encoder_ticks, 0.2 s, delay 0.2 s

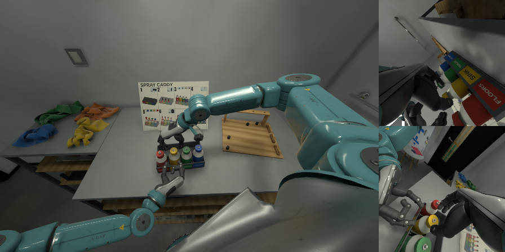R joints 85 57 -98 118 73 -43 10, 430 -159 166, -1 -1 -100, 57 82 -1, 43, tips 15 18 124, 24 75 125, 7 76 125. L joints 62 12 -120 98 -62 -47 35, 387 -133 109, 91 -40 -9, 41 91 1, 24, tips 14 -20 124, 15 -73 125, 7 -44 74. Torso joints 376. Base. Head -32 45. Camera 115 -44 615, 60 -38 -70, -54 -84 0
3017,2698,939,3388,2873,1559,2159,43,15,18,124,24,75,125,7,76,125,2751,2187,687,3161,1348,1516,2448,24,14,-20,124,15,-73,125,7,-44,74,376,0,0,2048,1680,2557

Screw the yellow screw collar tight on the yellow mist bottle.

3002,2625,986,3195,3300,1431,1455,43,15,18,124,24,75,126,7,76,126,2734,2186,702,3156,1346,1527,2435,24,14,-20,124,15,-73,125,7,-44,73,377,0,0,2048,1678,2556
